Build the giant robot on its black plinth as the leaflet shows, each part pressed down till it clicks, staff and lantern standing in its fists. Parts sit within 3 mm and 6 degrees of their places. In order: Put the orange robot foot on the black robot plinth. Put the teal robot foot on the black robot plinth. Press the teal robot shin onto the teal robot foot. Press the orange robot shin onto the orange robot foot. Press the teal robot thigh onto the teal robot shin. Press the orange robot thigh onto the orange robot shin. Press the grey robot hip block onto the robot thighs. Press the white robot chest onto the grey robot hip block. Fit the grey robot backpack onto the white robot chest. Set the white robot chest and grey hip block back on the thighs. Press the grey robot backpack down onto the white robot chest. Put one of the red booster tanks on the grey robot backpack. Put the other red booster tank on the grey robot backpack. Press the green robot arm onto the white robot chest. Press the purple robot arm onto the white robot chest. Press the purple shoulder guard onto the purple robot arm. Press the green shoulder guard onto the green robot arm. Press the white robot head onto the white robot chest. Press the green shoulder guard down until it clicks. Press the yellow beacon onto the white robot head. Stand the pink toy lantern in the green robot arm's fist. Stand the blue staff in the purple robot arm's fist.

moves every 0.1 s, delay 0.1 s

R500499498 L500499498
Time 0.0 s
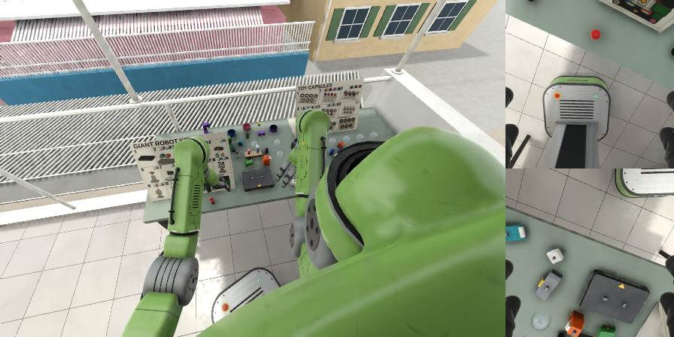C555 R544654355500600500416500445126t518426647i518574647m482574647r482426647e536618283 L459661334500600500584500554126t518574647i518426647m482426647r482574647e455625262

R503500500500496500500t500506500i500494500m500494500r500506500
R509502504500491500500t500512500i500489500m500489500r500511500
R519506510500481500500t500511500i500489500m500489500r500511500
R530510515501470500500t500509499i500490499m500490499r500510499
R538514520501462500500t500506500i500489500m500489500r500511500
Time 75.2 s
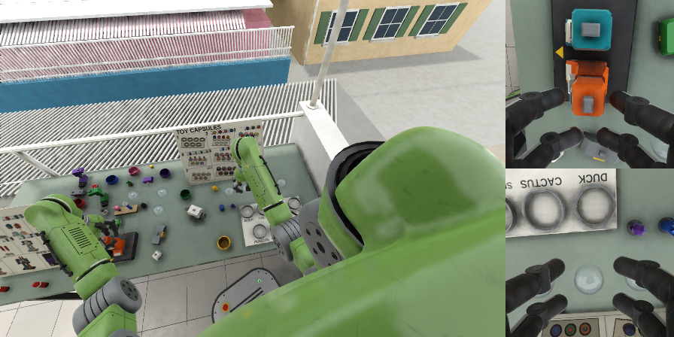C555 R495680355500600500401500487041t518471647i518528646m482529647r482471647e528632287 L365682300500600497481503598044t518528646i518468647m482480645r482520645e421631249

L511481504500488499500i500502500m500494501r500506501
L519488506500478499500m500496501r500504501
L528500509501468500500
L535510512501460500500
L538519514501456499500
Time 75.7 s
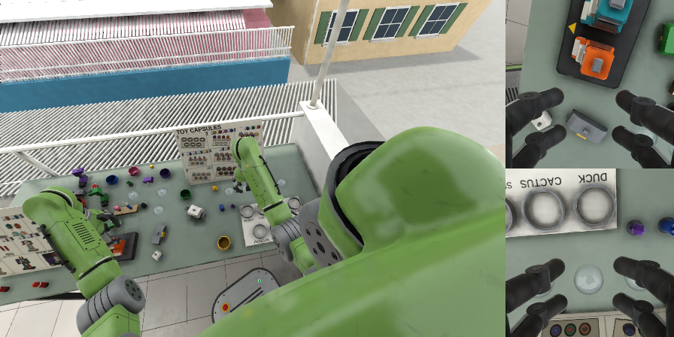C555 R495680355500600500401500487041t518471647i518528646m482529647r482471647e529632287 L375677303501600498445502583044t518529646i518470647m482471647r482529647e426634249

L539524514501455499500
L536524513501458500500
L532522511501462500500
L523516508501472500500
L515509504501482500500
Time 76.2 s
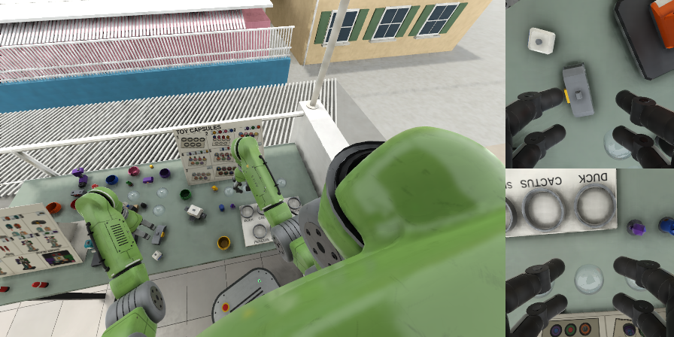C555 R495680355500600500401500487041t518471647i518528646m482529647r482471647e528632287 L394689310501600500403501522044t518529646i518470647m482470647r482530647e435640246

L507504501501491500500
L502501500
hold
hold
Re499504501 L500505499t501503500i500498500m500497500r500503500e500506501
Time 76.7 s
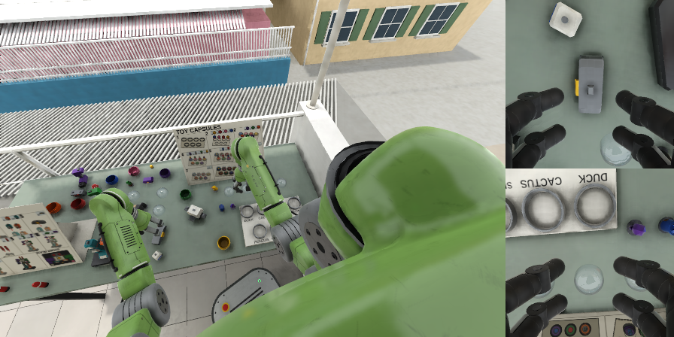C555 R495680355500600500401500487041t518471647i518528646m482529647r482471647e528632287 L396691312501600501401501511044t518529646i518470647m482470647r482530647e436641246

L501513499t501505500i500496500m500496500r500504500
L501523499r500504500
L501530499t500502500
L501533499500500501500
L500530499m500499500
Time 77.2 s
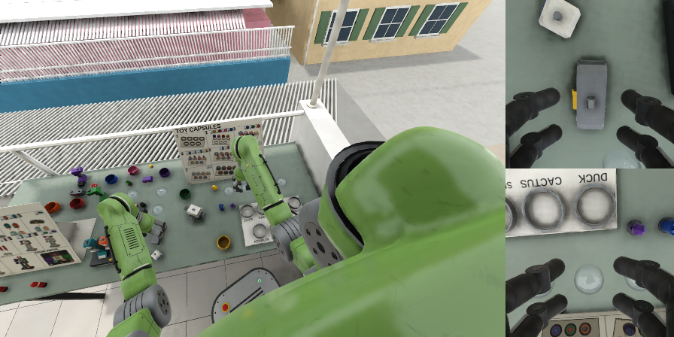C555 R495679355500600500401500487041t518471647i518528646m482529647r482471647e528631287 L396702312501600501401501511052t519534646i518466647m482467647r482534647e436642245

L500521499
L501512498
L501504499
hold
hold
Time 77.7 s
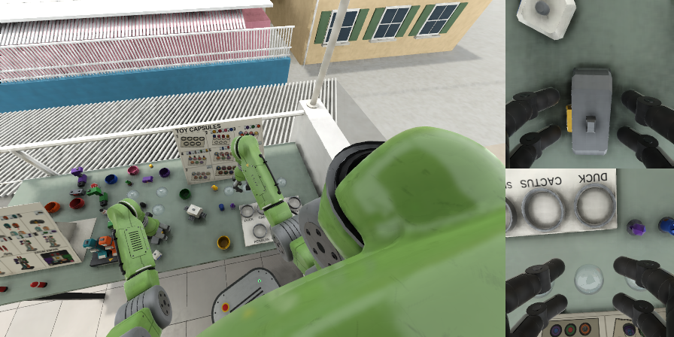C555 R495679355500600500401500487041t518471647i518528646m482529647r482471647e528631287 L396709312500600501401500511052t519534646i518466647m482466647r482534647e436643245

Lt500498500i500503500m500503500r500497500
Lt500495500i500505500m500505500r500495500
Li500505500m500505500r500495500
Lt500496500i500505500m500505500r500495500
Lt500496500i500505500m500505500r500494500
Lt500496500i500505500m500505500r500494500
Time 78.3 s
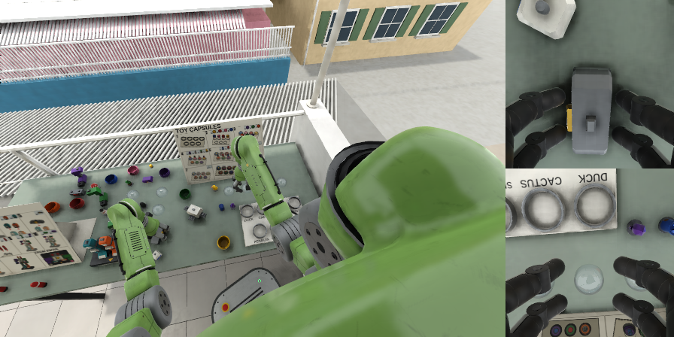C555 R495679355500600500401500487041t518471647i518528646m482529647r482471647e528631287 L396709312500600501401500511040t519528646i518473647m482473647r482527647e436643245

Lt500496500i500505500m500505500r500494500
Lt500496500i500505500m500505500r500494500
Lt500496501i500505500m500505500r500494500
Lt500496501i500506500m500501500r500499500
Lt500496498i500508497m500508497r500491497
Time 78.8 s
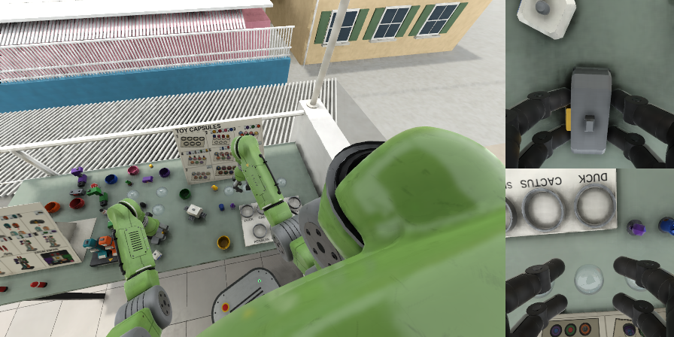C555 R495679355500600500401500487041t518471647i518528646m482529647r482471647e528631287 L396709312500600501401500511030t519523647i518478647m482477647r482522648e436643245

L500496499t500485494i500523491m500524491r500476490
L500490499t500475488i500536481m500537481r500463480
L497480498500503500500t500473487i500538479m500540479r500460478
L493470496500507500500i500538479m500539479
L486460494500513500500
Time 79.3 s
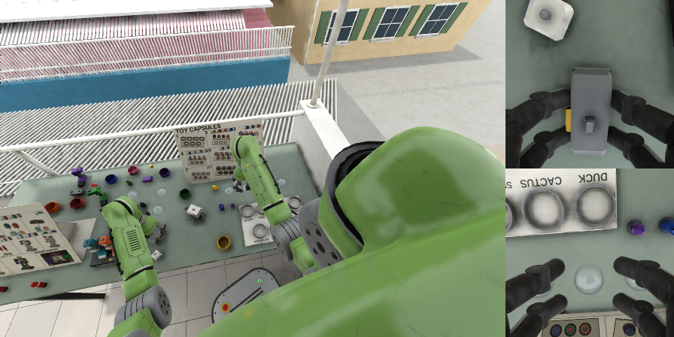C555 R495679355500600500401500487041t518471647i518528646m482529647r482471647e528631287 L395701311500600502401500516026t519521646i518480646m482479646r482520646e436642245

L479453492500518500500
L473450490499523500500
L469449489499526500500
L465453488499530499500
L461460486499534499500
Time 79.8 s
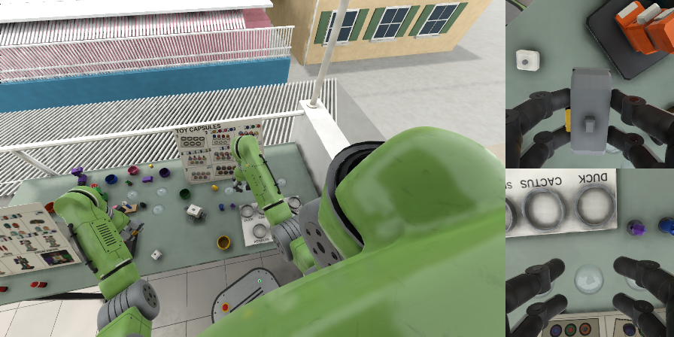C555 R495679355500600500401500487041t518471647i518528646m482529647r482471647e528631287 L380675306501600501418500557026t519521646i518480646m482479646r482520646e427635249

L456473484500539500500
L453487482500542500500
L456499483500539500500
L464506486500532501500
L478509491500520501500
